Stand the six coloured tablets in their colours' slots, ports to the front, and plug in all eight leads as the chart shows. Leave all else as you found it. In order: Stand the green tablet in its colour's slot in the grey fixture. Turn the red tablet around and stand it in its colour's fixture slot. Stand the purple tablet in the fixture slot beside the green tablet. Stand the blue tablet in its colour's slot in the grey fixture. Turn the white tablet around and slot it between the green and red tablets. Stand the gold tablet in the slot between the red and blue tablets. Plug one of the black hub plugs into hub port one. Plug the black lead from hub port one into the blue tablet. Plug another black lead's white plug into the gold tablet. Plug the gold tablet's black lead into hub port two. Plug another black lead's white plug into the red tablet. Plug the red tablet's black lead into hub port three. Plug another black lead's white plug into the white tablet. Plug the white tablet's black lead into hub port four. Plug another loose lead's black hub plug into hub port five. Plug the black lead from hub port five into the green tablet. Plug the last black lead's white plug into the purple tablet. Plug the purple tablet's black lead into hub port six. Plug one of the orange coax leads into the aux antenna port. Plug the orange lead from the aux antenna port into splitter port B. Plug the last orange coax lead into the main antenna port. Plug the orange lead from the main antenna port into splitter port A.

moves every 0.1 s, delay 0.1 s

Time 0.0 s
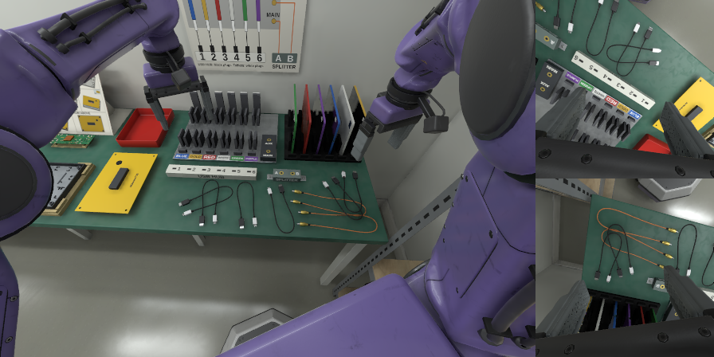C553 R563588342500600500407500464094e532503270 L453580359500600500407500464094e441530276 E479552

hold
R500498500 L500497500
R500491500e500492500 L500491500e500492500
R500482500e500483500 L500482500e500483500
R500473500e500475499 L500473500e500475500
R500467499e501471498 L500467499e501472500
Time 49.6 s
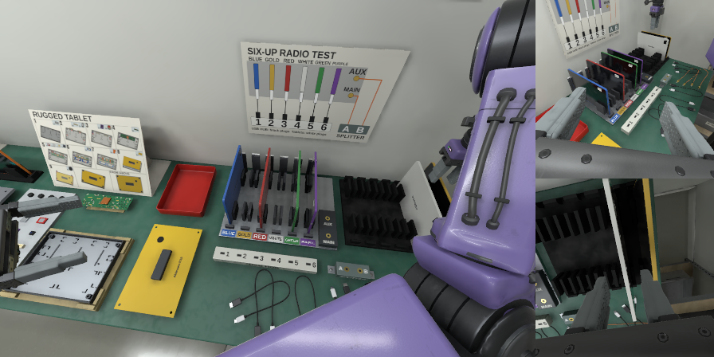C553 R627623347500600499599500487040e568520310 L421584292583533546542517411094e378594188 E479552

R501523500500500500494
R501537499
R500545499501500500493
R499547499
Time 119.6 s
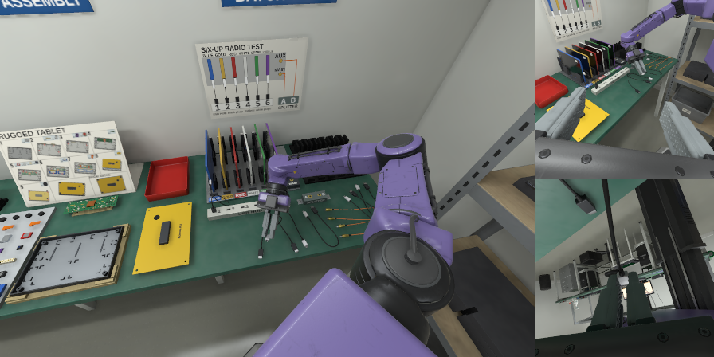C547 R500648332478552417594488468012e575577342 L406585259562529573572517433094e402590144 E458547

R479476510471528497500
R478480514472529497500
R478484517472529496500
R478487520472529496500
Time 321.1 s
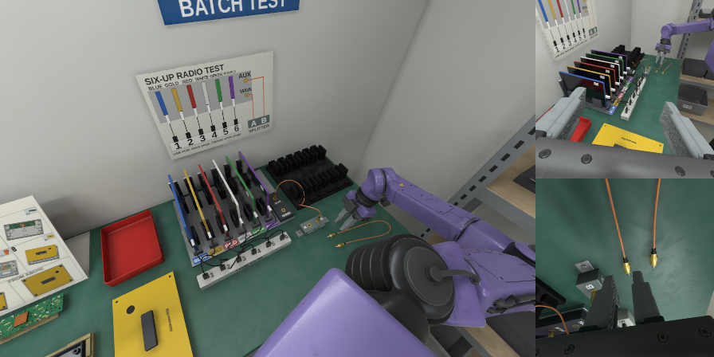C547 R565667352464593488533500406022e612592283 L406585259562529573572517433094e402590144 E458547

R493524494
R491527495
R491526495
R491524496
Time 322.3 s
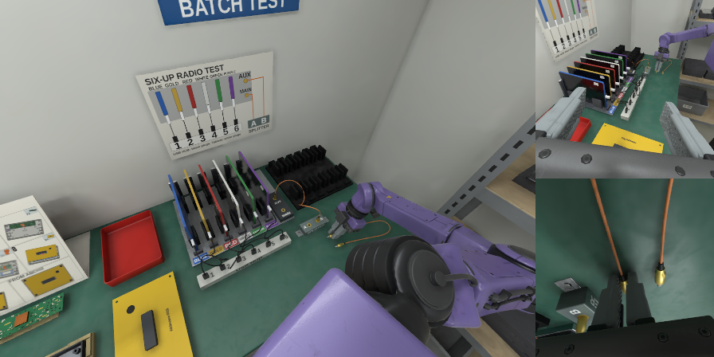C547 R561679350465593488533500406011e611597286 L406585259562529573572517433094e402590144 E458547

hold
hold
R500494500
R500486500501499500500
R499474500504496502500
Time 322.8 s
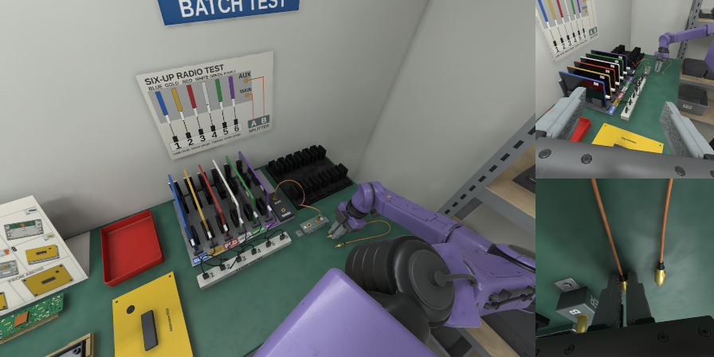C547 R561679350464593487533500406011e611597285 L406585259562529573572517433094e402590144 E458547

R497465501508492504500
R492461502513486508500
R488462504517481510500e504490482
R486464505520478512500e505485484
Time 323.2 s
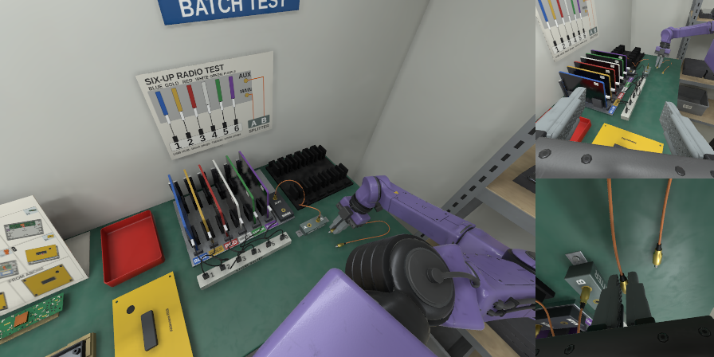C547 R559667350460591493543512411011e612594280 L406585259562529573572517432094e402590144 E458547

R484466506522477513500e506480485
R484467507523477513500e505483486
R484468507524477513500e504483487
R485469507526477512500e503484488
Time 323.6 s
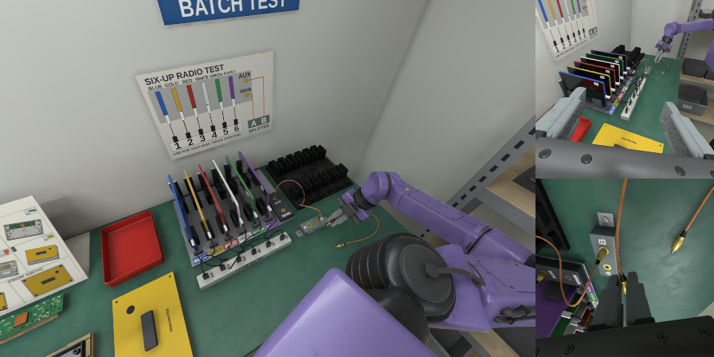C547 R555658352450587502558535427011e613589276 L406585259562529573572517432094e402590144 E458547

R485471507527478512500e503483488
R485473508528480511500e502485489
R484474508529481510500e502486487
R484477508530483509500e500490490
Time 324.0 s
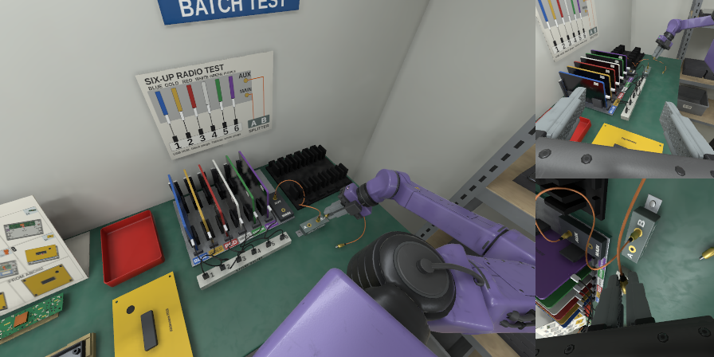C547 R550649354439578512567560455011e614584273 L406585259562529573572517433094e402590144 E458547

R483479508531484508500e500492489
R483482508532485506500e500494489
R482484509533486505500e499499491
R482487509534488503500e499501490
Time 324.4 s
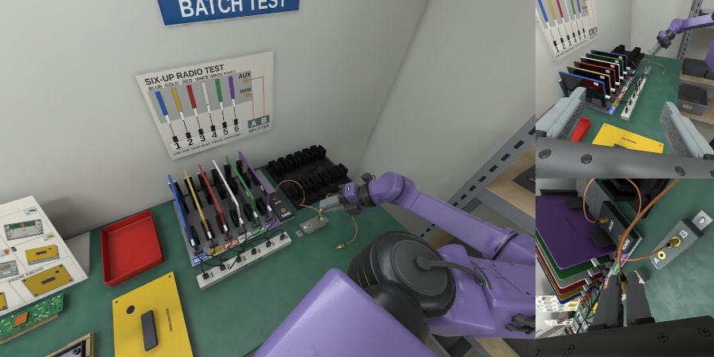C547 R545643357430567524566574490011e615581270 L406585259562529573572517433094e402590144 E458547

R482489510534490501500e499504489
R482491510535493499500e498505491
R483491510535494497500e499503492
R483492510535496494500e499502495
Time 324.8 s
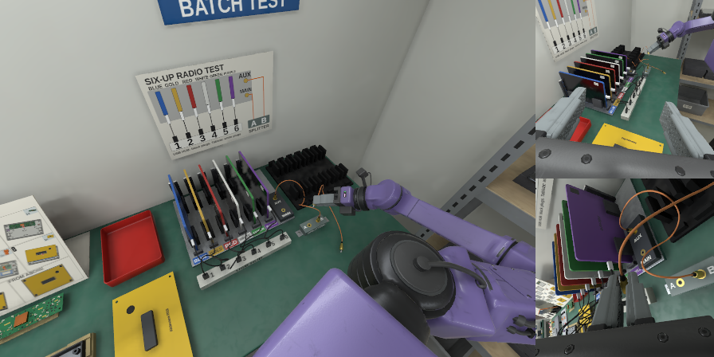C547 R539640360426554539565572524011e614582267 L406585259562529573572517433094e402590144 E458547

R483493510534498491500e500500498
R483494510533500487500e501496504
R484495510532501484500e502491512
R484497510531502482500e504478528
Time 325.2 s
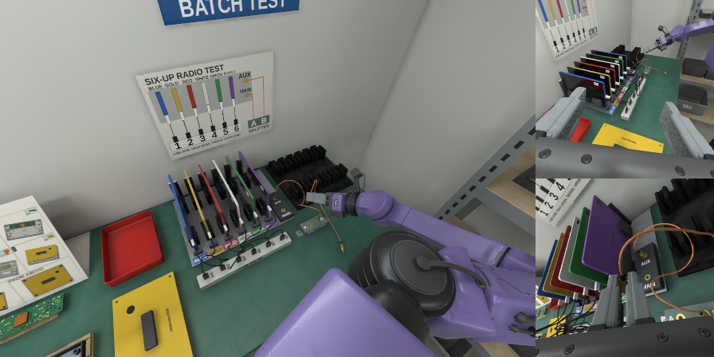C547 R534638364431544557572548550011e614581267 L406585259562529573572517433094e402590144 E458547

R481500511530503481500e504466552
R475510512528503479500
R471524512524504478500
R469541512517504482500
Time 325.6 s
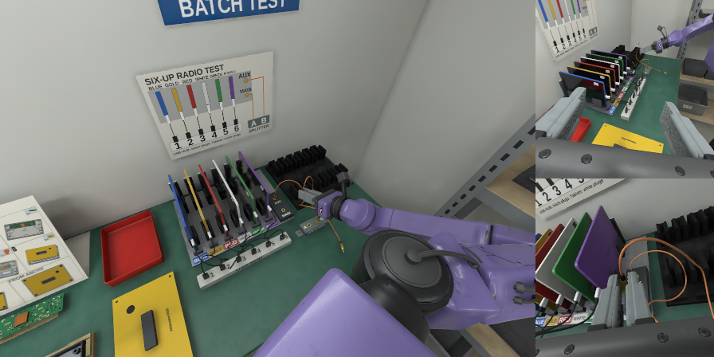C547 R528638367439538570579519558011e615574279 L406585259562529573572517433094e402590144 E458547

R470554511511503487500
R474555510
R479549509
R486539509
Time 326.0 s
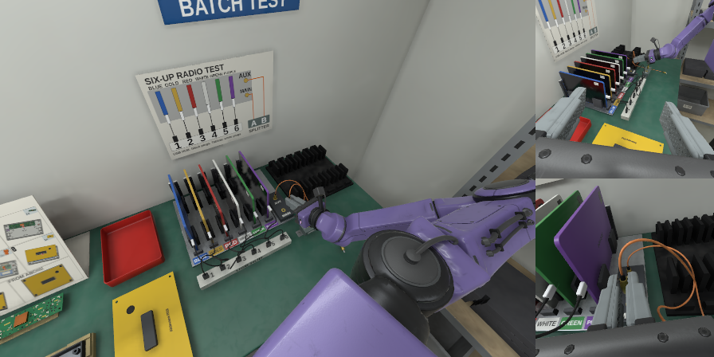C547 R519653370446537576582501557011e609576306 L406585259562529573572517433094e402590143 E458547

R490530508
R495520506
hold
hold
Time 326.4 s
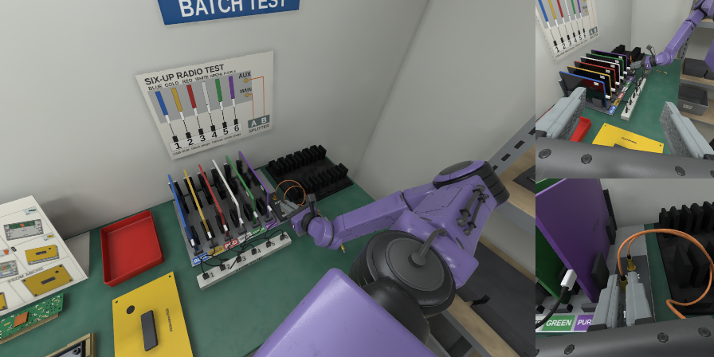C547 R516662372447537576582500557011e600579321 L406585259562529573572517433094e402590144 E458547

hold
hold
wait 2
R500502500
R500504501499501499500
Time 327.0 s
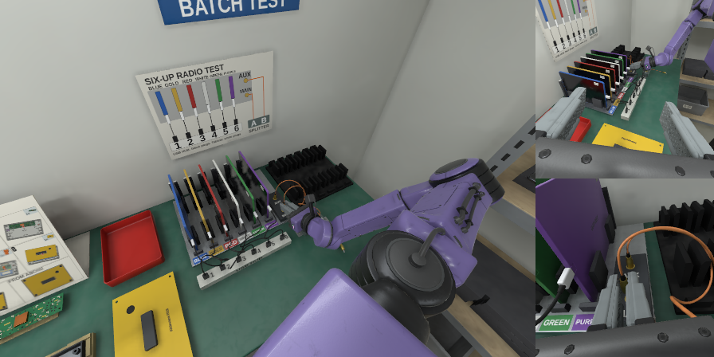C547 R516663373447537576582500557011e599579323 L406585259562529573572517433094e402590144 E458547

R500505501
R500506501
R501506500
R501506500
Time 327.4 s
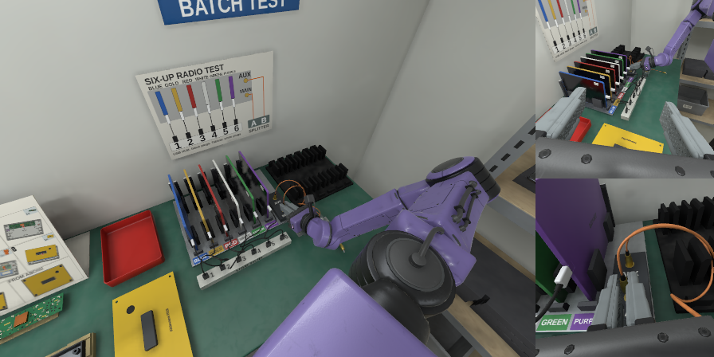C547 R516664373448538576583500556011e597579324 L406585259562529573572517433094e402590144 E458547

R500506500
R500507499
R500508499
R500508499
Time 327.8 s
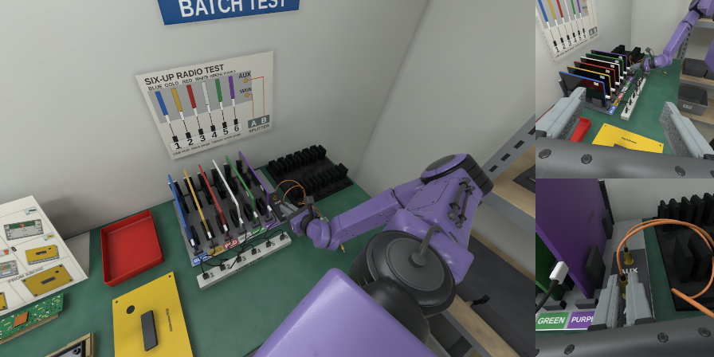C547 R516666373448538576583500556011e595579326 L406585259562529573572517433094e402590144 E458547

R500508500
R500509500
R500510500
R500511500
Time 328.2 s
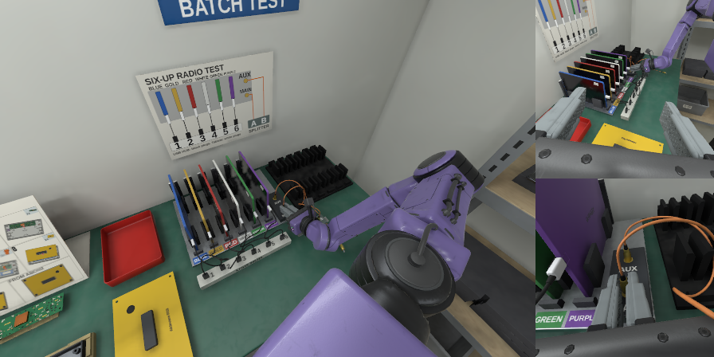C547 R516667373448537577583500556011e593579329 L406585259562529573572517433094e402590144 E458547

R499510500
hold
hold
hold
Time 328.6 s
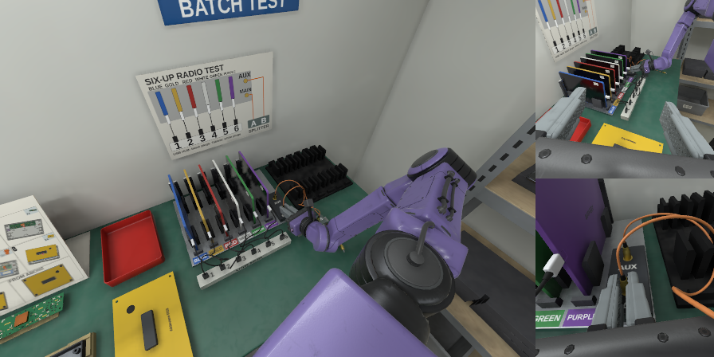C547 R515669374448536577583499556011e590579332 L406585259562529573572518433094e402590144 E458547

R499501501499500499500
R499501501498500499500
hold
hold
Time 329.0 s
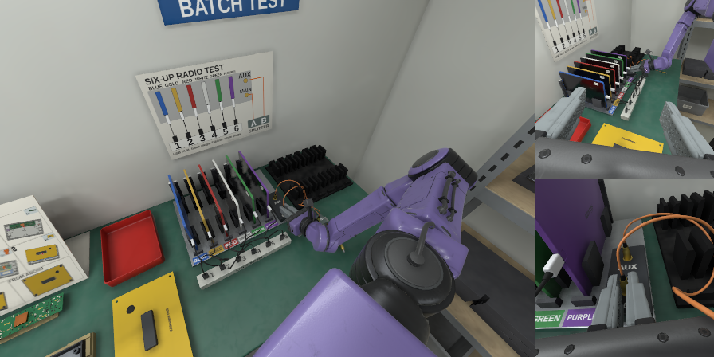C547 R516668373448537577583499556011e591579331 L406585259562529573572517433094e402590144 E458547

hold
hold
R500500500500500500500
hold
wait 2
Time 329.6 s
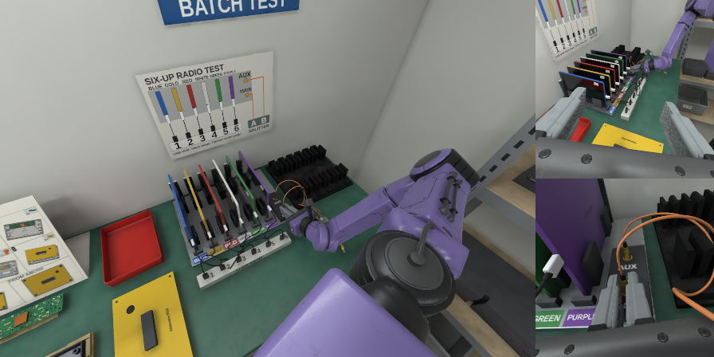C547 R516668373448537577583499556011e592579330 L406585259562529573572517433094e402590144 E458547

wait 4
R500500500500500500514
R500500500500500500511
hold
hold
